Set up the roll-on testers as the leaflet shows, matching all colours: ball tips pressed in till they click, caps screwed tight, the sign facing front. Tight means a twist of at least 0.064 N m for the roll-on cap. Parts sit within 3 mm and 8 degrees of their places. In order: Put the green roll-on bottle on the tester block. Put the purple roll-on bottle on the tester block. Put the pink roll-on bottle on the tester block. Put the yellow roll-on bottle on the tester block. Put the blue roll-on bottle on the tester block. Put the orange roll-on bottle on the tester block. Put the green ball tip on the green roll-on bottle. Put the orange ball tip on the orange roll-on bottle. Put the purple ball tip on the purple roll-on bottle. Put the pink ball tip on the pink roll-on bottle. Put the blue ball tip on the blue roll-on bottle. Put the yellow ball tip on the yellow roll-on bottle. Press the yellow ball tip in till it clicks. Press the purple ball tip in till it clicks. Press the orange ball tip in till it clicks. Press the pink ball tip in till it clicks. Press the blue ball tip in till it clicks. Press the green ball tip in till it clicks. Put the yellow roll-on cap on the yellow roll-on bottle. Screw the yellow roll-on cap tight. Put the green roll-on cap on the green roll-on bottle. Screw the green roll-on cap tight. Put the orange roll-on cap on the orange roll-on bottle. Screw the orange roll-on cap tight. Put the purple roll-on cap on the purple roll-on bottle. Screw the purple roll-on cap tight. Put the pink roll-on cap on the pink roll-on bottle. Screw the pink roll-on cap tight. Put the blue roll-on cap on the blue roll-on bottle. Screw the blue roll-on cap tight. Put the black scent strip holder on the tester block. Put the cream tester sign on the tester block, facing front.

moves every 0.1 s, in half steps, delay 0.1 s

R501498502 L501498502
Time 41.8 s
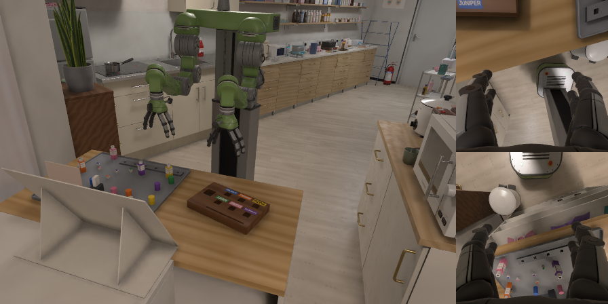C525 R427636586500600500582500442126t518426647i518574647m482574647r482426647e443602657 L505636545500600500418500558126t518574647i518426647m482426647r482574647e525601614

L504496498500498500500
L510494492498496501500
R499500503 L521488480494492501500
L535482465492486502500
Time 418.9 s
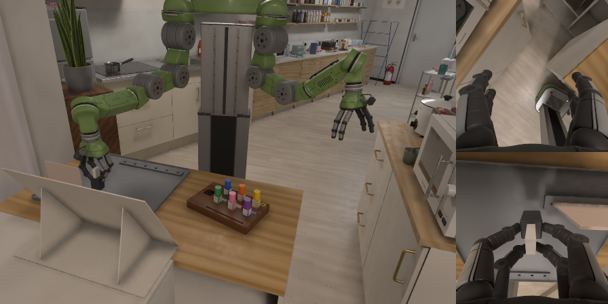C525 R391644496501600507403499524029t518477646i518522646m482508644r482496644e426578559 L623605519514598484409506459126t518574647i518426647m482426647r482574647e570584578

R524490503501512499500t500519493i500474490m500480490
Rr500519490
Rt500519493
hold
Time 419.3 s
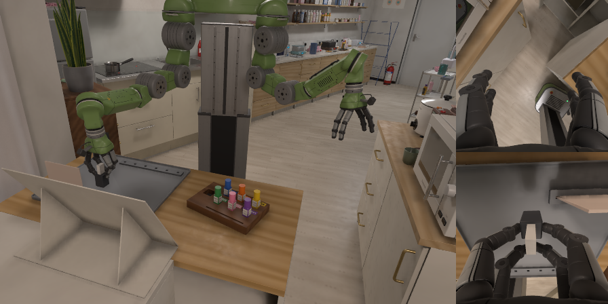C525 R395642496502600508405499530028t518478646i518522646m482507644r482497644e428578560 L623605520514598484409506459126t518574647i518426647m482426647r482574647e570584578

hold
R503486503e501490501
R511474503499506501500e505486503 Le500502500
R540474502499520501500
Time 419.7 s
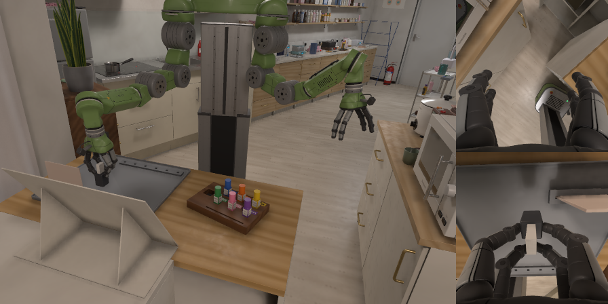C525 R396641496502600508405499531028t518478646i518522646m482507644r482497644e428577560 L623605519514598484409506459126t518574647i518426647m482426647r482574647e570584578

R569482502499536501500
R598490501499550501500
R618496500497560500500
R628498499497564500500
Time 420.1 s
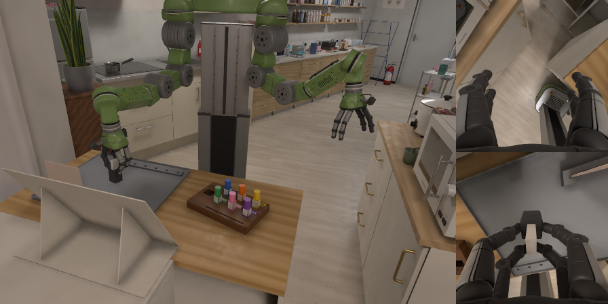C525 R413638496503600505419499558028t518478646i518522646m482507644r482497644e435579565 L623605520514598484409506459126t518574647i518426647m482426647r482574647e570584578

R629500500497568500500
R628500499499568499500
R626500497497568497500
R625500496497568497500
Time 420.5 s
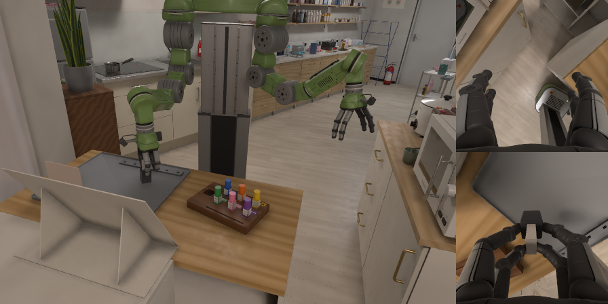C525 R441637495504600501457500590028t518478646i518522646m482507644r482497644e445586570 L623605520514598484409506459126t518574647i518426647m482426647r482574647e570584578

R623500497499568496500
R622498496499568496500
R621498494497568494500i499474489r500519489
R619498495499568493500i499474489
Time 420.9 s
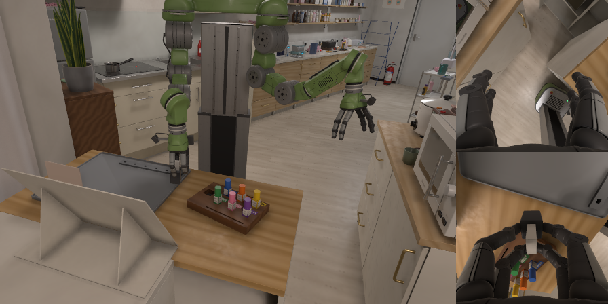C525 R468637493505600497508502600028t518478646i518522646m482507644r482497644e454591570 L623605519514598484409506459126t518574647i518426647m482426647r482574647e570584578

R612502496499566493500i499474489
R594514497499554493500i499474489
R568528498497540494500i499474489
R537532499499524496500i499474489
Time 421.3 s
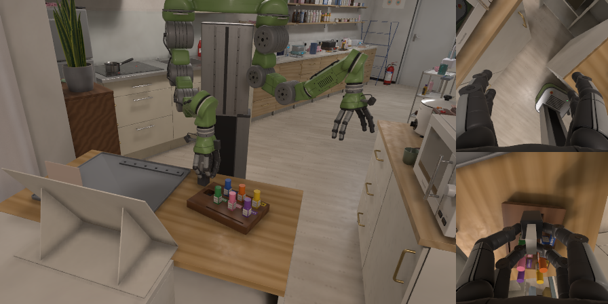C525 R492640492507600494550502587028t518478646i518522646m482507644r482497644e462594568 L623605519514598484409506459126t518574647i518426647m482426647r482574647e570584578

R510526499i498474489
R497516500i498474489
Ri498474489
R497498503i498474489
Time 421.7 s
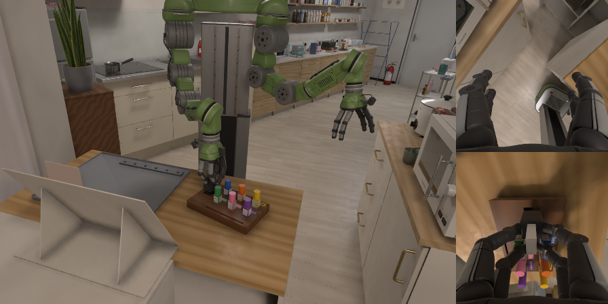C525 R495645492508599493556501583028t518478646i518522646m482507644r482497644e464596568 L623605519514598484409506459126t518574647i518426647m482426647r482574647e570584578

Ri498474489
Ri498474489
Ri498474489
R496498501i498474489
Ri498474489
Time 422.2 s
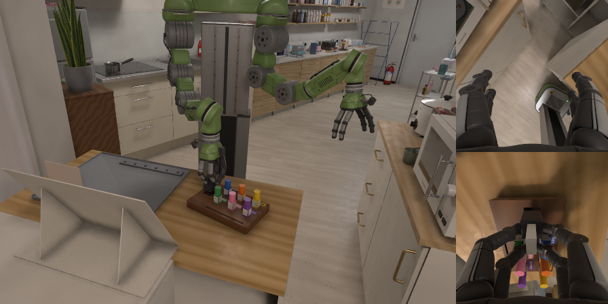C525 R495645492508599493556501583028t518478646i518522646m482507644r482497644e464597568 L623605519514598484409506459126t518574647i518426647m482426647r482574647e570584578

Ri498474489
R497500503i498474489
Ri498474489
Ri498474489
R499502501i498474489e503512495
